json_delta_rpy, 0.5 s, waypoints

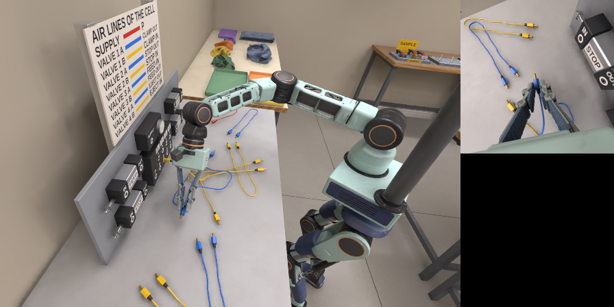R 394 524 80, -23 41 -88, 87 49 0, 13. Base. Camera 3 850 692, 46 -63 -62, -76 -64 8

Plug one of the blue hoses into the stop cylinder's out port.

{"arm": {"position": {"x": 12.2, "y": -3.2, "z": 24.6}, "rotation": {"roll": -9.3, "pitch": -5.1, "yaw": -33.6}, "grip": 0.00}, "base": {"forward": 0.2, "left": 0.1, "turn_left": 0.0}}
